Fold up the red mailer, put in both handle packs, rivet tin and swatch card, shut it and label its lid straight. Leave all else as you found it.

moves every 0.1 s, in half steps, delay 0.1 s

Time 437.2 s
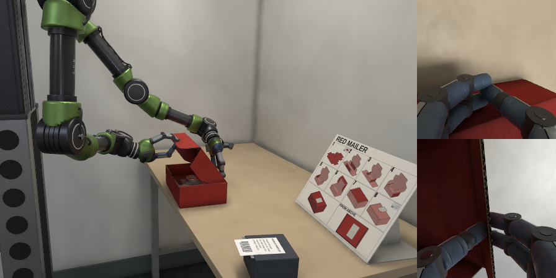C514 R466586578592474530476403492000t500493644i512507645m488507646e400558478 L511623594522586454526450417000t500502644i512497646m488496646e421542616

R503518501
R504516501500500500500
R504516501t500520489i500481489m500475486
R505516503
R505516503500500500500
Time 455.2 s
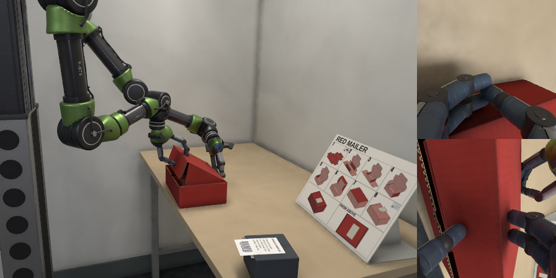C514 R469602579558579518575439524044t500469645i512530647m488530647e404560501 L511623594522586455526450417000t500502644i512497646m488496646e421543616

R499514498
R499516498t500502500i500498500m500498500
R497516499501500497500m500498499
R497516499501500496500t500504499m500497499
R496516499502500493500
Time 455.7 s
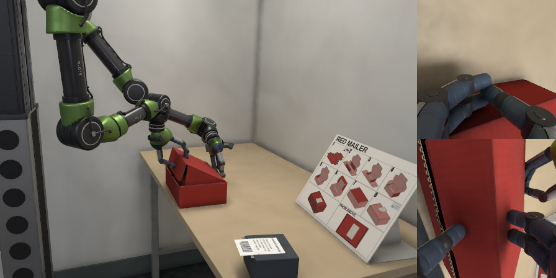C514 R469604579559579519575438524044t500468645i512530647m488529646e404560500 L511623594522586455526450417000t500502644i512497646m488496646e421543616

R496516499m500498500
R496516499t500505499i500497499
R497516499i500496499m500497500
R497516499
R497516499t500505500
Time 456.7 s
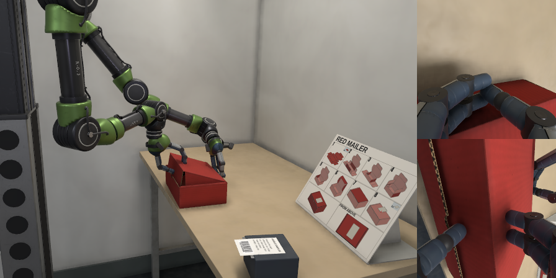C514 R468609579561577519573436523043t500469646i512529646m488528646e402560498 L511623594522586455526450417000t500502644i512497646m488496646e421543616

Rt500501499
Rt500501500
Ri500500499
Rt500503500i500499500m500499500
Rt500505499i500498499m500498500
Rt500506499i500497500m500497500
Rt500505499
hold
Rt500504500m500498500
Rt500503500i500498500m500499500
Rt500502500i500499500
hold
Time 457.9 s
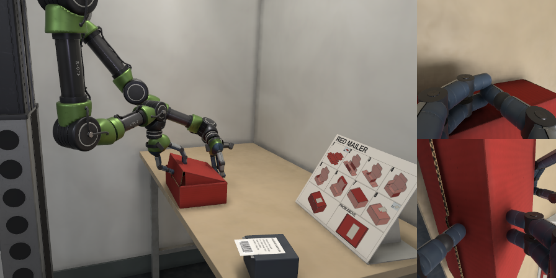C514 R468610579561577519573436523045t500468646i512530646m488530646e402560498 L511623594522586455526450417000t500502644i512497646m488496646e421543616

Rt500502500m500501500
Rt500501500i500500499
hold
Rt500502500m500499500
Rt500504499i500498500m500498499
Rt500506499i500496500m500496499
hold
hold
Rm500497500
Rt500504499i500498500m500498500
hold
Rt500503500i500499500m500499500
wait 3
Rt500502500
Ri500499500m500499500
R498498501499500503500t500501500i500499500m500499500
R496500499498500507500t500499500i500501500m500501500
R493500498497500511500t500498500i500503500m500503500
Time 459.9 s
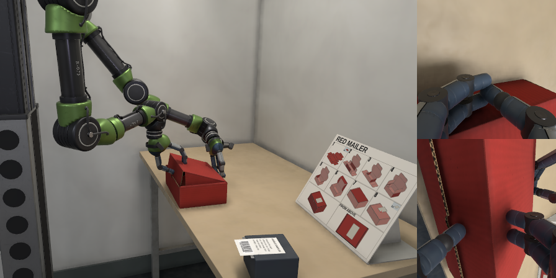C514 R468609579561577519574437523044t500468646i512529646m488529646e402560498 L511623594522586455526450417000t500502644i512497646m488496646e421543616

R491502497496498514500t500496500i500504500m500504500
R488502495495500516500t500495500i500505500m500504500
R486504496493500517500t500491500i500510500m500510500
R486506494493500517500i500510500m500510500
R486508494495500516500i500508500m500508500
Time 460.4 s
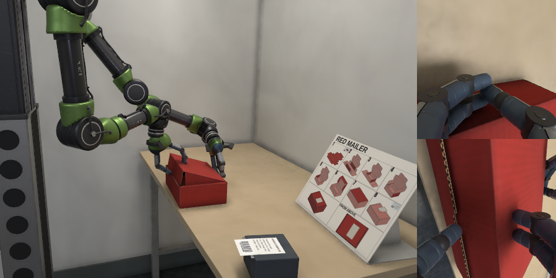C514 R466610578552584516580446526061t500461646i512539647m488539646e404560501 L511623594522586455526450417000t500502644i512497646m488496646e420543616

R488510495496500514500i500505500m500505500
R490512495495500512500
R492512496497500511500i500499500m500499500
R492512496497500509500i500497500m500497500
R492514496i500496500m500496500
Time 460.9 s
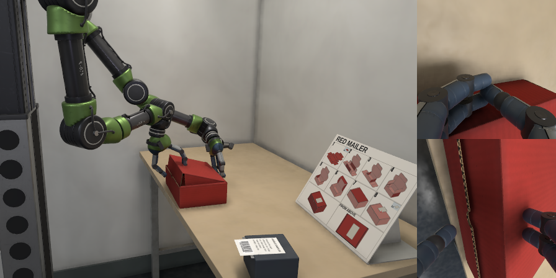C514 R464612577544589514585454527072t500458646i512547646m488547646e406560503 L511623594522586455526450417000t500502644i512497646m488496646e420543616

R493516498497500505500i500495500m500495500
R495514497i500494500m500494500
R495514497499500504500i500494501
R495514497i500494501m500494501
R496516499i500494500
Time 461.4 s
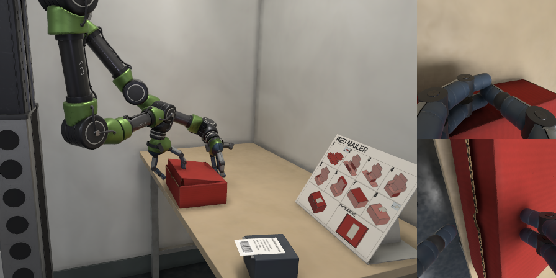C514 R463615577541590513586457528068t500458646i512544646m488543646e406560503 L511623594522586455526450417000t500502644i512497646m488496646e420543616

R496514499
R496514499m500496500
R496514499
R496516499
R497516499
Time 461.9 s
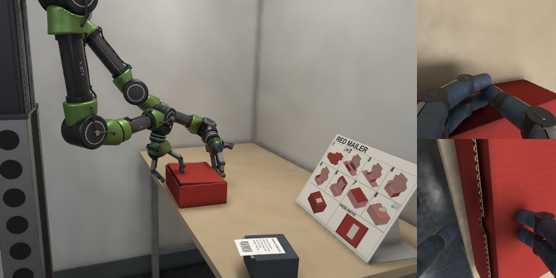C514 R462618577541590513586457528065t500458646i512539647m488540647e406560503 L511623594522586455526450417000t500502644i512497646m488496646e420543616

R497514499
R497514499i500499500m500498500
R497512499m500499499
Ri500501500
hold
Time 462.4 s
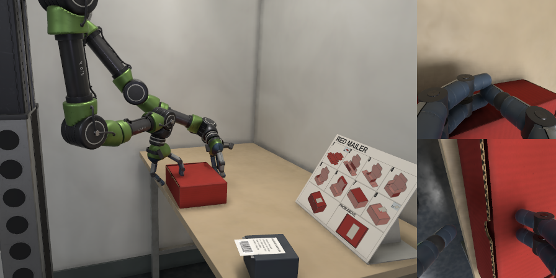C514 R462621577541590513586457528065t500458646i512540646m488540647e406560503 L511623594522586455526450417000t500502644i512497646m488496646e420543616

R499504498m500499500
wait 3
Ri500500501
Rm500499501
hold
hold
Ri500501501
Rm500499500
Rm500500501
Rm500500501
Rm500500501
Rm500501500
Ri500499500m500501500
Ri500499499m500501500
Rm500499500
Rm500499500
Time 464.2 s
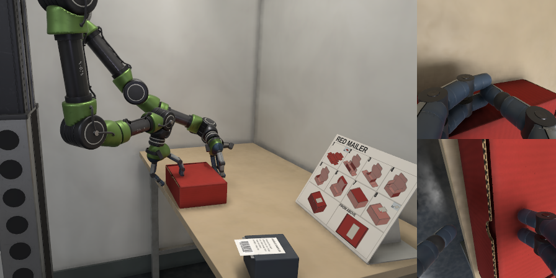C514 R462621577541590513586457528066t500458646i512541646m488541646e406560503 L511623594522586455526450417000t500502644i512497646m488496646e421543616

hold
hold
hold
hold
hold
hold
Ri500498500
hold
hold
hold
hold
Ri500498501
hold
Rm500499501
hold
hold
hold
Ri500498500
Rm500499500
hold
hold
hold
hold
hold
hold
Ri500498499
hold
hold
Ri500498500
hold
hold
hold
hold
hold
hold
Ri500499501
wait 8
Rm500498500
hold
hold
hold
hold
Ri500500501
hold
hold
hold
R497484499t500505500i500495500m500494500 L504488513
R496462495500500500500t500512500i500488500m500488500 L507474529502498499500
R496444482503500489500t500512500m500488500 L498456551506498498500
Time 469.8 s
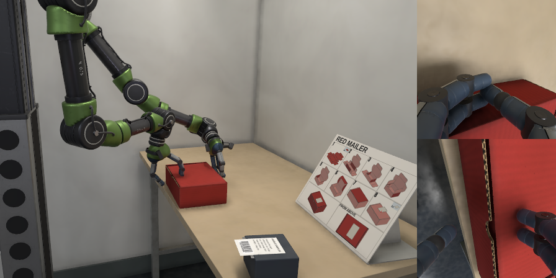C514 R462620577541590513586457528061t500460646i512539647m488538647e405560503 L512623595522586455526450417000t500502644i512497646m488496646e421543616

R499438463507500477500t500504499i500497499m500497499 L481442565510496497500
R505444436510500465500t500513497i500489498m500489498 L465434574513496496500
R512454412513500462500t500504499i500497499m500497499 L458432579515496493500
R522468398512502460500t500512497i500490498m500490498 L452440580515496495500
R528482392511504463500t500496502i500502501m500502501 L447452582515496495500
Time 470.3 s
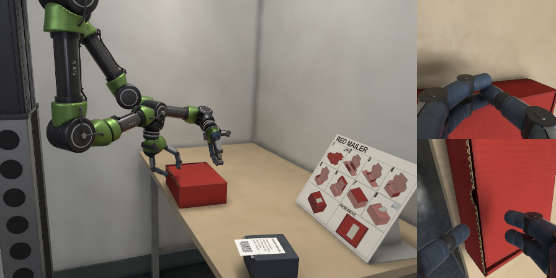C514 R463609566556581518577441525034t500475644i512526646m488526646e395559487 L507611610526589462527456415000t500502644i512497646m488496646e408550618

R534490388510506465500 L435460580515494495500
R534494388509506468500t500494502 L425466574517494494500
R533496387507506470500 L414472565517494494500
R532496391506506473500 L411478556515496495500
R529498407505504477500 L422486544513496496500
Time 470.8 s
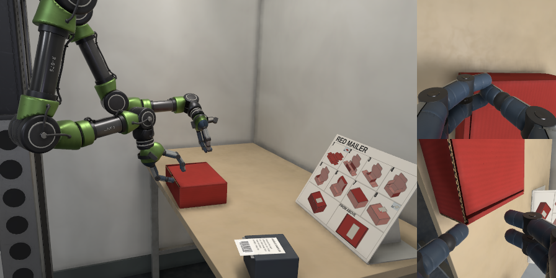C514 R470607546572566521563425518039t500471646i512528647m488527646e380555475 L495604624530591472529464411000t500502644i512497646m488496646e396554617

R523498428505504484500 L439492532
R516500457 L464498518506500500500
L482500510503500501500
hold
R499500498499500498500
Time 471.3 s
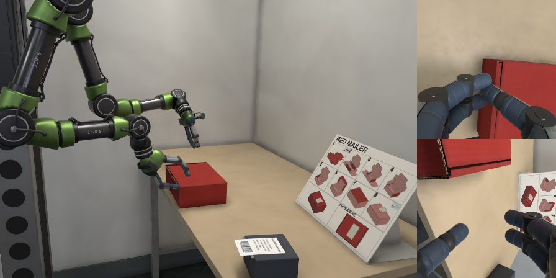C514 R475606532579557521555418514039t500471646i512528647m488527646e369551476 L484602631532592479529469410000t500502644i512497646m488496646e387557614

hold
hold
hold
hold
R499500498
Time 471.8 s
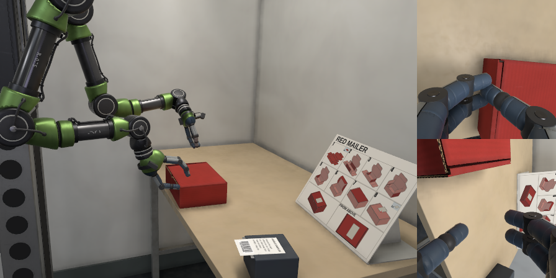C514 R475606532580557521555417515039t500471646i512528647m488527646e368551475 L484602631532592479529469410000t500502644i512497646m488496646e387557614

R502500499
hold
hold
R497500499
hold
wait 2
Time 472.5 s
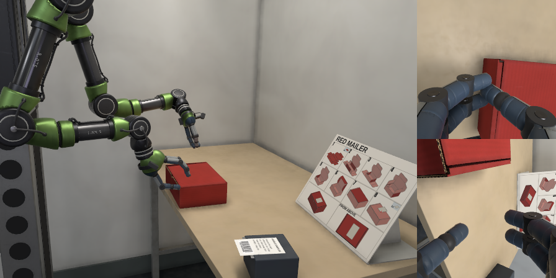C514 R475607532580557521555418515039t500471646i512528647m488527646e368551476 L484602631532592479529469410000t500502644i512497646m488496646e387557614

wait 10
R500498500 L500500500 B499500500
R504498501 L504500501 B498500500
R507498502 L507498502 B496500500
R512500505 L511498503 B494500500
R516500505 L516498505 B491500500
R521498506 L519498507 B490500500
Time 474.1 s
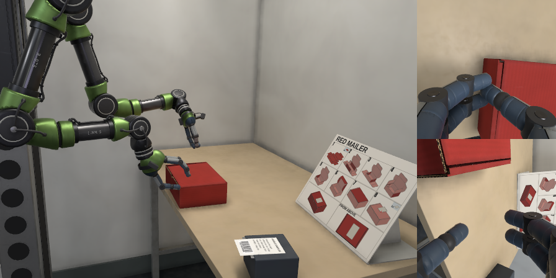C514 R475607532580557521555418515039t500471646i512528647m488527646e367552476 L484602631532592479529469410000t500502644i512497646m488496646e386557615

R523498507 L523498507 B488500500
R526498509 L528498508 B487500500
R531500511 L533498510 B486500500
R533498510 L533498510 B485500500
R535500512 L535498512 B484500500
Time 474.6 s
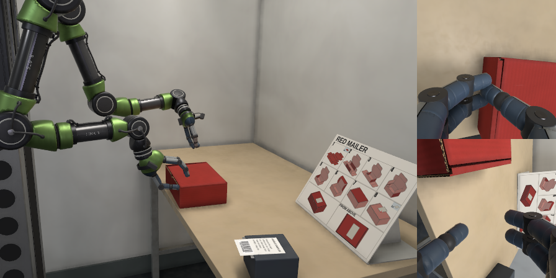C514 R474607532580556521555417515039t500471646i512528647m488528646e365554478 L483602631532592478529469410000t500502644i512497646m488496646e385555615

R537500511 L535498512 B484500500
R537498511 L538496513 B484500500
R540498512 L538498513 B483500500
R538498513 L538498513 B483500500
R538498513 L537498511 B483500500
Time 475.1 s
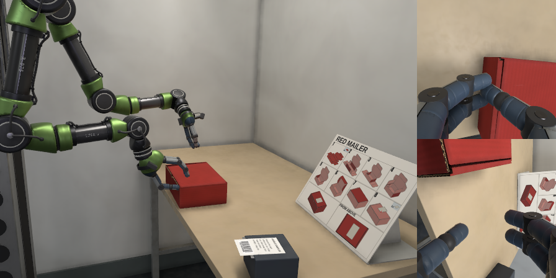C514 R474607531580557521555418515039t500471646i512528647m488527646e364556480 L483602631532592478529469410000t500502644i512497646m488496646e385552616

R535498512 L535498512 B484500500
R535500510 L535498510 B485500500
R533498510 L533498510 B486500500
R530500509 L530500509 B487500500
R528498510 L528498508 B489500500
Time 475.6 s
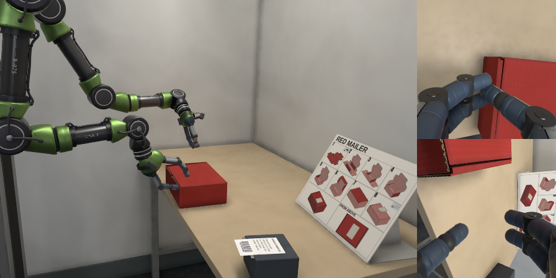C514 R474607531580557521555418515039t500471646i512528647m488527646e363558482 L483602631532592478529469410000t500502644i512497646m488496646e385548617

R523500507 L523498507 B490500500
R521498506 L519498507 B492500500
R514500504 L514498506 B493500500
R509498503 L511498503 B495500500
hold
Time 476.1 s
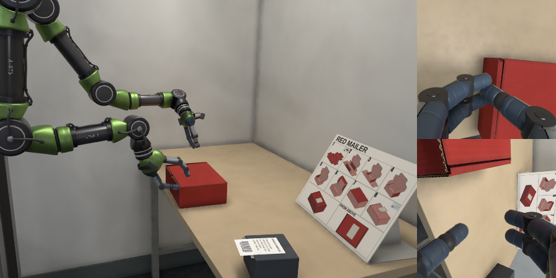C514 R475607532580557521555418515039t500471646i512528647m488527646e363559483 L483602631532592478529469410000t500502644i512497646m488496646e385545618

R502498499 L502498499
hold
hold
hold
hold
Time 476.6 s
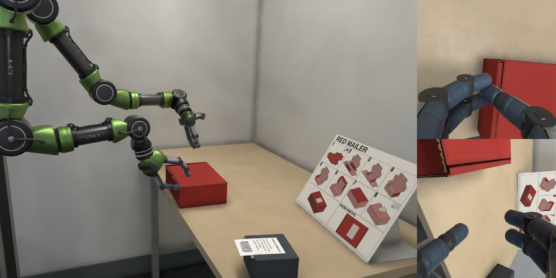C514 R475607532580557521555418515039t500471646i512528647m488527646e363559483 L484602631532592479529469410000t500502644i512497646m488496646e385544618

hold
hold
hold
R501500496t500501500i500499500m500499500
R507502477502502493500t500503500i500498500m500498500
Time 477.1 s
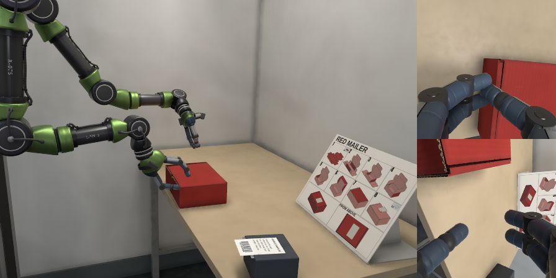C514 R475607532580557521555418515039t500471646i512528647m488527646e363559483 L484602631532592479529469410000t500502644i512497646m488496646e385544618

R514504453504502486500t500510497i500493498m500493498
R527510420505504477500t500503499i500498499m500498499
R536514396507504470500t500509497i500492498m500492498
R539518380509506468500t500497501i500501501m500501501
R541520373508508466500
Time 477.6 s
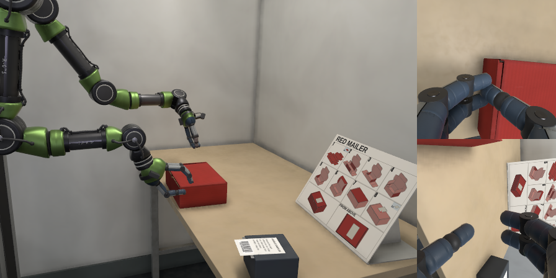C514 R480608519586545522544411511025t500480643i512522645m488521645e358558483 L484602631532592479529469410000t500502644i512497646m488496646e385544618

R539520372506508467500t500495502
R538522370506508467500
R538522370505508471500
R538524370504508473500
R536524371503508478500
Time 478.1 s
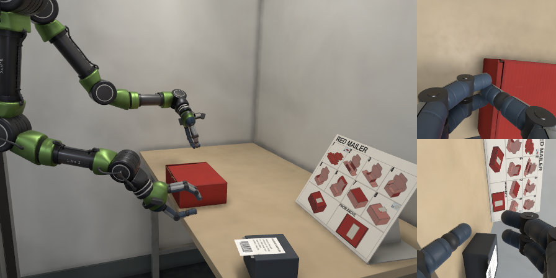C514 R489612493595524520524403504032t500475645i512524646m488524646e356558489 L484602631532592479529469410000t500502644i512497646m488496646e385544618

R536526371503508478500
R538524370503508478500
R541524371502508480500
R543522371502508480500
R542520377501508483500
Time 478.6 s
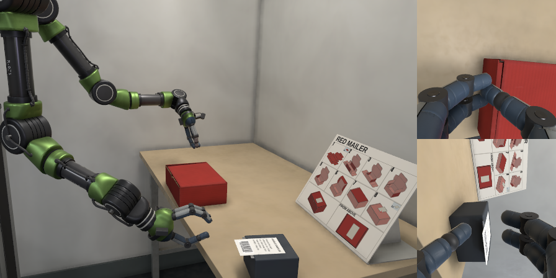C514 R498618464599507515507400501032t500475645i512524646m488524646e373560489 L484602631532592479529469410000t500502644i512497646m488496646e385544618

R536516396502506487500
R527512422501506491500
R516506453
R508502479499502498500
hold
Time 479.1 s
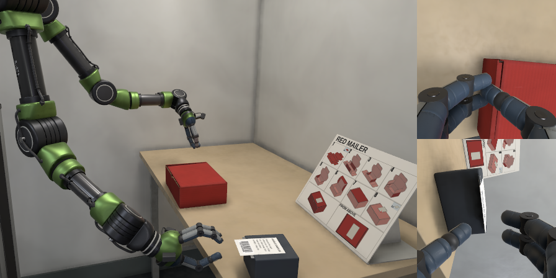C514 R504620448599500512500400500032t500475645i512524646m488524646e385559481 L484602631532592479529469410000t500502644i512497646m488496646e385544618

hold
hold
hold
R497498499
hold
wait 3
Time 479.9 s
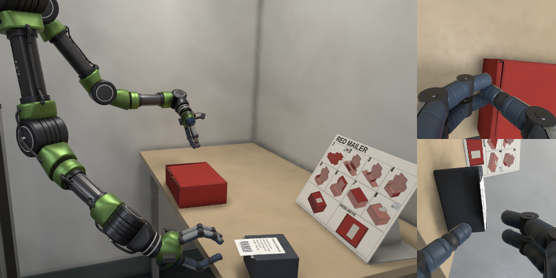C514 R504620448599500512500400500032t500475645i512524646m488524646e385559481 L484602631532592479529469410000t500502644i512497646m488496646e385544618

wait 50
R509500503t500502500i500498500m500498500
R523500507t500505500i500496500m500496500
R539502511i500496500
R550504511t500504500i500496500m500496500
R557504513t500506498i500495499m500496499
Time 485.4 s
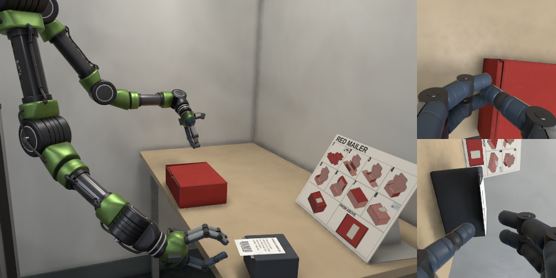C514 R508621449599500512500400500025t500479645i512521646m488521646e388558480 L484602631532592479529469410000t500502644i512497646m488496646e385544618

R559502513t500501500i500498500m500498500
R550500511t500505498i500497499m500497499
R537500509t500498501i500501501m500501501
R521500506m500501501
Ri500501501
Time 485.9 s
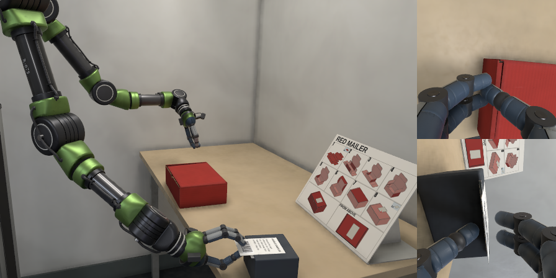C514 R519621451599500512500400500019t500482644i512518646m488518646e398556476 L484602631532592479529469410000t500502644i512497646m488496646e385544618

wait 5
R497496499
hold
hold
R496498501
hold
hold
hold
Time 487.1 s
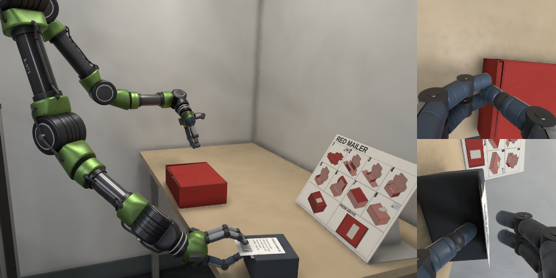C514 R519622451599500512500400500021t500481645i512519647m488519647e399555476 L484602631532592479529469410000t500502644i512497646m488496646e385544618

hold
Rt500502500i500497500m500497500
Rt500504500i500495500m500495500
Rt500504500i500495500m500494500
Rt500504500i500494500m500494500
Rt500504500i500494500m500494500
Rt500504500i500494500m500494500
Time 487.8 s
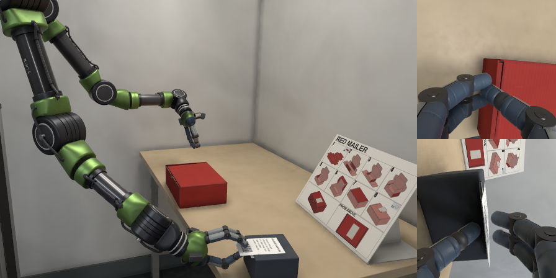C514 R519622451599500512500400500011t500485645i512513647m488513647e399555476 L484602631532592479529469410000t500502644i512497646m488496646e385544618

Rt500504501i500494500m500494500
Rt500505500i500494499m500494499
Rt500505500i500496500m500496500
Rt500502499i500499499m500498499
Rt500506497i500495497m500495497
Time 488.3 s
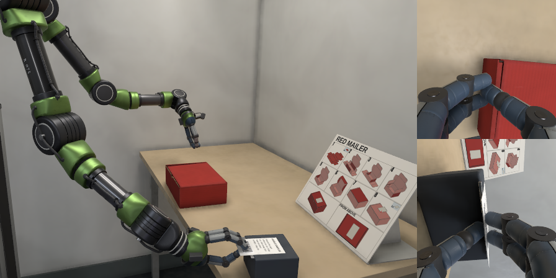C514 R519621451599500512500400500000t500491646i512507647m488506647e399555476 L484602631532592479529469410000t500502644i512497646m488496646e385544618

Rt500511494i500490495m500490495
Rt500515492i500486494m500487494
Ri500487494m500487494
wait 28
R494498500
R491498499
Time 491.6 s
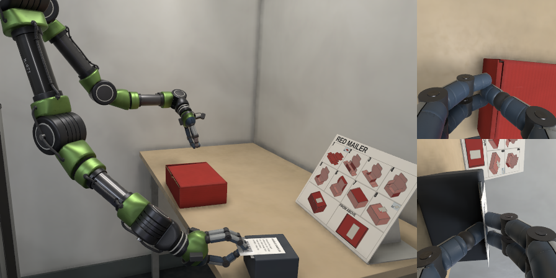C514 R520621451599500512500400500000t500493644i512505646m488505646e399555476 L484602631532592479529469410000t500502644i512497646m488496646e385544618

R487498498
R482498497
R478496497
R474496498502500499500
R500494500499500498500
